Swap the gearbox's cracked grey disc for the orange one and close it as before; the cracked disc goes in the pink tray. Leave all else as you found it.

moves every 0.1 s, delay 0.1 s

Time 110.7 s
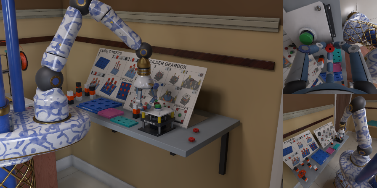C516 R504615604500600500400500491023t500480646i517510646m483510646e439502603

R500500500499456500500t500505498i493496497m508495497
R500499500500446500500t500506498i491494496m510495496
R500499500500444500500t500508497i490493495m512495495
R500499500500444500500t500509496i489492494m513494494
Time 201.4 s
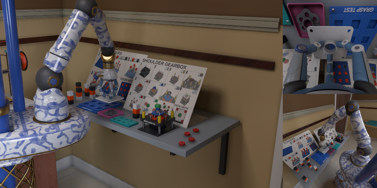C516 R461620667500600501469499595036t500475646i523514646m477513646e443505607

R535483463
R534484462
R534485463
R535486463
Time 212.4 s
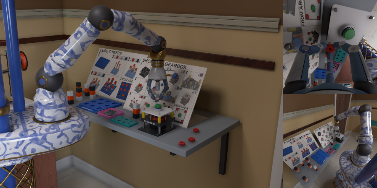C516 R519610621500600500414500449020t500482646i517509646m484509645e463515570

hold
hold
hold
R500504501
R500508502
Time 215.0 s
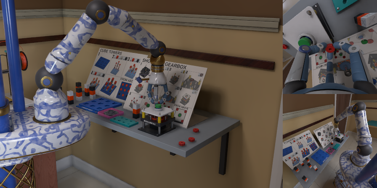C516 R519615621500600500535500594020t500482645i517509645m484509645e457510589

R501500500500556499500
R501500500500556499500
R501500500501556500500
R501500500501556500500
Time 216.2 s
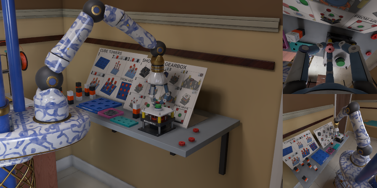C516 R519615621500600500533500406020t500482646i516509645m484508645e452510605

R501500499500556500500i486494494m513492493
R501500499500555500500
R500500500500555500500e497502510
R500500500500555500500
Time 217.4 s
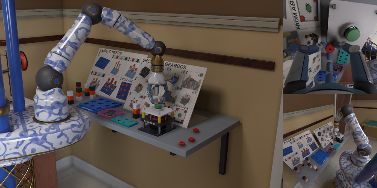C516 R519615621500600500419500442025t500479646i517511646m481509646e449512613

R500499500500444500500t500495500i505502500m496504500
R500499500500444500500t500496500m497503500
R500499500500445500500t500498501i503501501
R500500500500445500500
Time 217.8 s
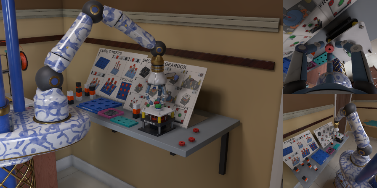C516 R519615621500600500488500401035t500474646i522512646m477513646e451510608

R500500499500444500500t500499500
R500500499500444500500t500499500
R500499500500444500500
R500499500500445500500
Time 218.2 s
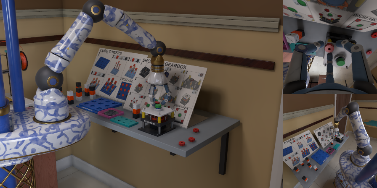C516 R519615621500600500566500424037t500473646i523513647m477513646e452509602

R500500500500445500500
R500500500500445501500
R500500500500445501500
R500500500500444500500
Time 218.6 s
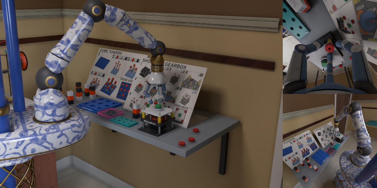C516 R519615621500600500600500497037t500473647i523513647m477513646e454509597

R500500500500445500500
R500499500500445500500
R500500500500444500500
R500500500499444500500
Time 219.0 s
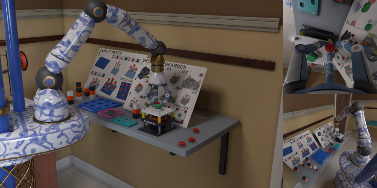C516 R519615621500600500570500572037t500473647i523513647m477513646e456509592

R500500500499445500500
R500500500500444501500
R500500499500445501500
R500500500500445500500
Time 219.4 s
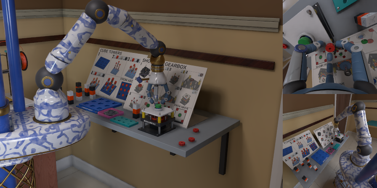C516 R519615621500600500494500600037t500473647i523513647m477513646e458510587

R500500500500444500500
R500499500500444500500
R500499500500445500500
R500500500500445500500t500503500i497499500m502499501e507505484
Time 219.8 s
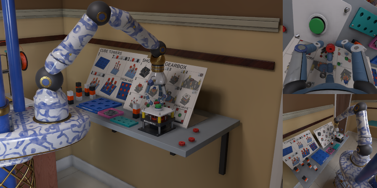C516 R519615621500600500422500563037t500473647i523513647m477513646e460512582

R500500500500444500500i496498499m502499500
R500500499500444500500t500506498i492495497m507496498
R499500500500445500500t500504500i496498500m503498500
R500500500500449500500t500504500i497498500m504498500
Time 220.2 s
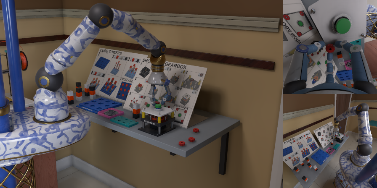C516 R519615622500600500401500485028t500477646i518510645m480511646e463514575

R500500500500468500500i502502501
R500500500500488500500t500504500m499501500
Rt500502499i496498498m505498498
Rt500505497i491494496m509495496
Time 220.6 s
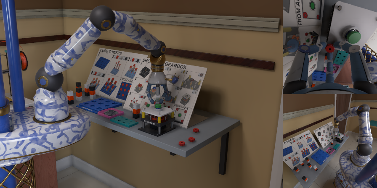C516 R519615622500600500415500448026t500481646i519511646m481511646e464515573

R500500500500504500500t500504498i492495497m507496497
R500500500500523500500t500505498i493496498m507496497
R500500500500544500500t500506498i492496497m509495496
R500499500500554499500t500508497i490495496m510494495
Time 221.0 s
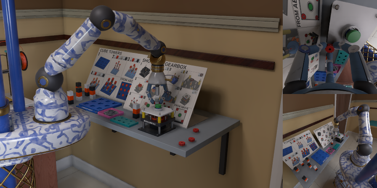C516 R519615622500600500405500469022t500481646i516509646m483510646e463514576

R500499500500555499500t500508496i488494494m511492494
R500500500500554500500t500510496i487493494m513491494
R501500500500555500500t500511495i485492492m514490492
R501499500500555500500
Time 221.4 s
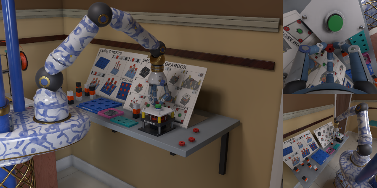C516 R519615622500600500412500548021t500482645i516509645m483510646e460512582

R501499500500555500500
R501499500500555500500
R501499500500555499500
R501499500500555499500
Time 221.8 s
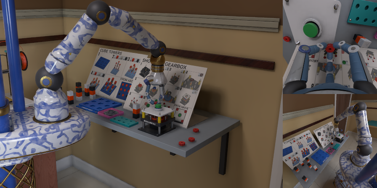C516 R519615621499600500475500597021t500482645i516509646m484510646e458510587

R501499500500555500500
R501499500500555500500
R501499499500554499500
R501499499500555499500
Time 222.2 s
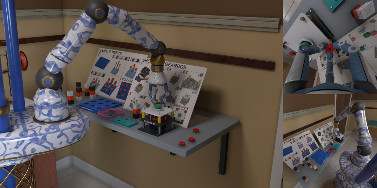C516 R519615622500600500553500584021t500482646i516508645m484509645e456509593

R501499499500555500500m512490493
R501499499500555500500
R501499499500555500500
R501499499500555499500
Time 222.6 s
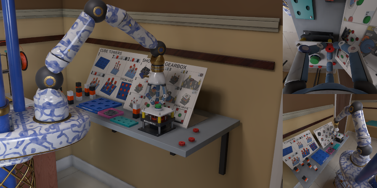C516 R519615622500600500598500519021t500481646i516508645m483509645e454509598

R501499499500556499500
R500499499500555500500
R500499499500554500500
R500499499500555500500
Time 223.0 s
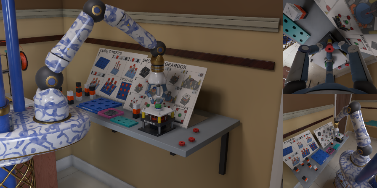C516 R519615621500600500581500441021t500481646i516508645m483508646e452510603

R500499499500555500500
R500499499500555500500
R500499499500555500500
R500499500500555500500
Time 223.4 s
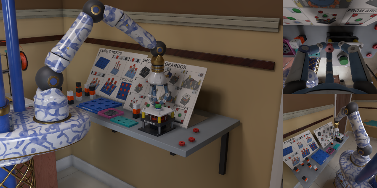C516 R519615621500600500513500401021t500481646i515508645m482508646e451510608

R500499500500555500500
R500499500499555500500
R500499500499555500500
R500499500500555500500
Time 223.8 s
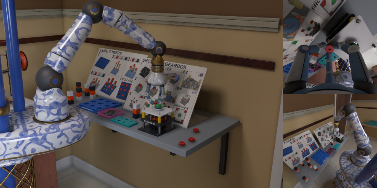C516 R519615621499600500436500423021t500481646i515509645m482508646e449512614

R500499500500552500500t500508497i490494495m511494495
R500499500500537500500t500503499i497498498m504498498
Rt500499500i501500500m499500500
R500500501500485500500t500498500i501500500m499500500e499501502
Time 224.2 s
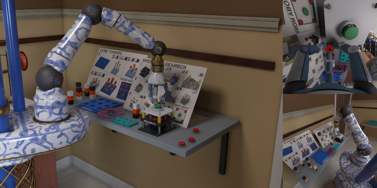C516 R519615621500600500403500476022t500481646i516509646m482509646e448513618

R500500500499459500500t500498500i501501500m498500500
R500500500499447500500t500497500i501501500m498501500
R500499500500444500500t500495500i505502500m496503500
R500499500500443500500t500495500i506502500m497503500
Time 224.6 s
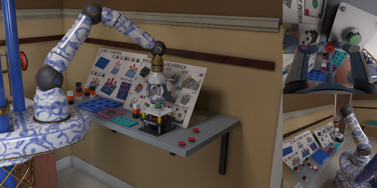C516 R519615621500600499432499426027t500478646i517511646m479509646e449512614

R500500500500444500500m498503500
R500500500500445500500t500498500
R500500500500445500500
R500499500500444500500
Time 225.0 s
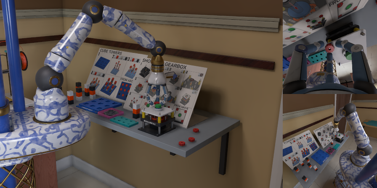C516 R519615621500600499509499400036t500474646i523513646m477513646e450510608

R500499500500444501500m500501500
R500500500500445501500
R500500500500445500500
R500500499500444500500
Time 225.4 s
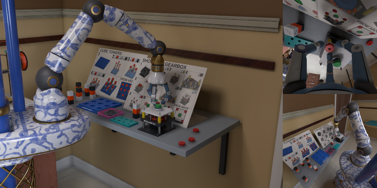C516 R519615621500600499579500439037t500473646i523513646m477513646e452510603

R500500499500444500500
R500500500500444501500
R500500500500444501500
R500500500500444500500
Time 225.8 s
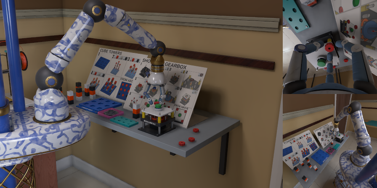C516 R519615621500600500598500518037t500473646i523513646m477513646e454509598

R500499500500445500500
R499499500500445500500
R500500500500445501500
R500500500500444501500
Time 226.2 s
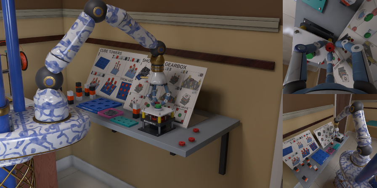C516 R519615621500600500553500584037t500473646i523513646m477514646e456509593

R500500500500444500500
R500500500500445500500
R500500500499445500500
R500500500500445500500
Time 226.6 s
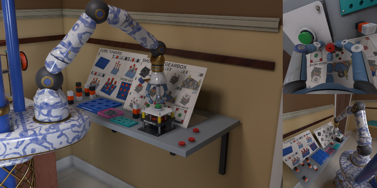C516 R519615622500600500474500596037t500473646i523513646m477514646e458510588

R500500500500445500500
R500500499500444500500
R500500500500444500500t500502500i499500500m502499500
R500500500500445500500t500501500i498499500m502498499
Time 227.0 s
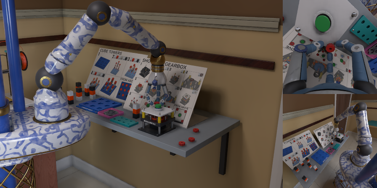C516 R519615621500600500411500545037t500473646i523513646m477514646e460512582

R500500500500445500500t500505499i493496498m507496498
R500500500500445500500t500503500i497499500m503498500
R500500500500448500500t500504501i497499501m502499501
R500500500500467500500t500503501i498499501m498501501
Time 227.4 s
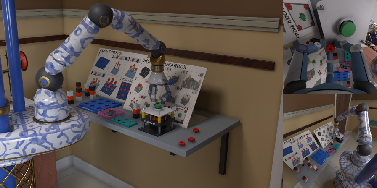C516 R519615622500600500406500466028t500477646i519511645m481511646e463514576

R500500500500488500500t500504501
Rt500504500i496497500
Rt500504498i495497498m507496498
R500500500500504500500t500506497i491495496m511494496
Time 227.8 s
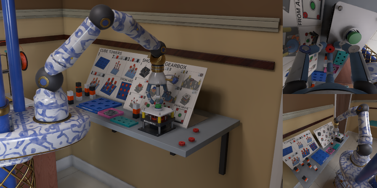C516 R519615622500600500414500448025t500481647i517510647m480512646e463514576

R499500500500523500500t500504497i494496496m509495497
R500500500500543500500t500505498i492496496m508495497
R500499500500553500500t500507497i490496495m509494496
R500499500500555500500t500508496i488495494m510493495
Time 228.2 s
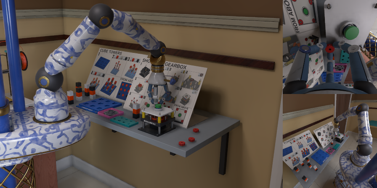C516 R519615622500600500401500488022t500482646i517508646m483511646e462513580

R500499500500555499500t500509496i486494493m511492494
R500499500500555499500t500510495i485493492m512491493
R500499500500555500500t500510495i484493492m513490493
R501499500500555500500
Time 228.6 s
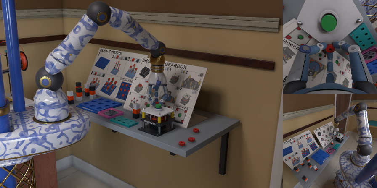C516 R519615621500600500424500565021t500482646i517508646m484510646e459511585

R501499500500555500500
R501499500500555500500
R501499500500555500500
R501499500500555499500
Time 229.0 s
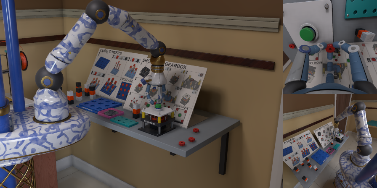C516 R519615621499600500495500600021t500482646i517508646m484510645e457510590

R501499500500555499500
R501499500500555500500
R501499500500555500500i483495491m511490493
R501499499500555500500
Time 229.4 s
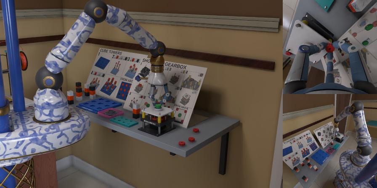C516 R519615621500600500569500572021t500482646i517507646m485510645e455509596

R501499499500555500500
R501499499500556500500
R501499499500555499500
R500499499500555499500
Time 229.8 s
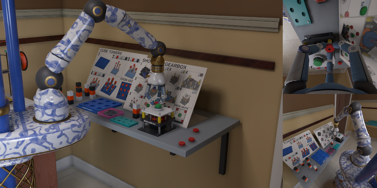C516 R519615622499600500600501498021t500481646i517507645m484509645e453510601

R500498499500555500500t501512495i484495493
R500499499500554500500
R500499499500554500500
R500499499500555500500
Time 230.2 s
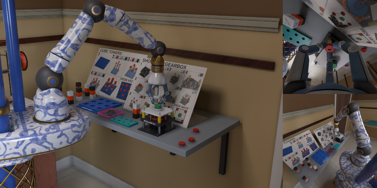C516 R519615621500600500567500426021t500481646i516508646m483509645e452510606

R500499499500556500500
R500499500500555500500
R500499500500555500500
R500499500500555500500
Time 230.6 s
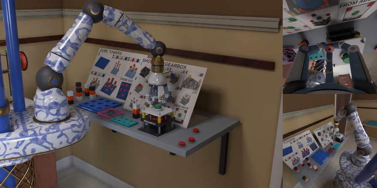C516 R519615621500600500491500400021t500482646i516508646m483509646e450511611

R500499499499554500500
R500499500499554500500
R500499500500555500500t501511495i486493492m513490492
R499499500500553500500t501508496i489494494m510492494
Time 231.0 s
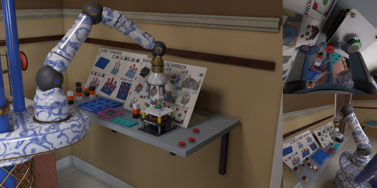C516 R519615621500600500422500438021t500482646i515509646m482509646e448514617

R500499500500537500500t500502499i496498498m504497498
R500499500500516500500t500499500i500501500m499500500
R500499500500485500500t500499500i501501500m499500500
R500499500499459500500t500498500i501501500m498500500
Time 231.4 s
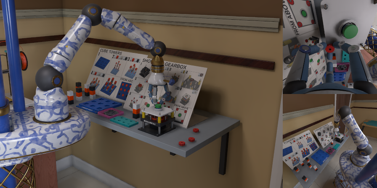C516 R519615621500600500403500474023t500481646i517509646m482510646e448514619

R500499500500447500500t500498500i501501500m498501500
R500500500500444500500t500494500i505502500m496503500
R500500500500444500500i505503500m496503500
R500500500500444500500t500495500m498503500
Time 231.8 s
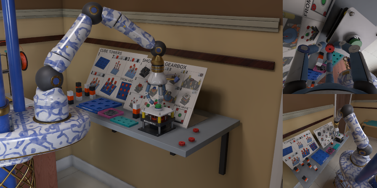C516 R519615621500600500449499414030t500477646i520511646m478511646e449512613

R500499500500444500500
R500499499500445500500
R500500500500445500500i501501500
R500500500500444500500
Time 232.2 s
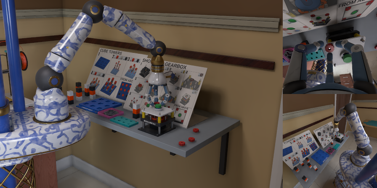C516 R519615621500600499529499404036t500473646i523513646m477513646e451510607

R500500500500444500500
R500500499500445500500
R500500500500444501500
R500499500500445501500
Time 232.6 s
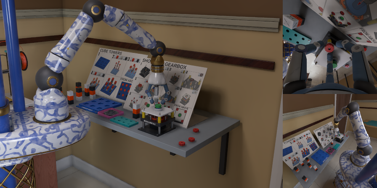C516 R519615621500600500590499457037t500473646i523514646m477513646e453510602

R500499500500445500500
R500500499500445500500
R500500499500444500500
R500500500500444500500
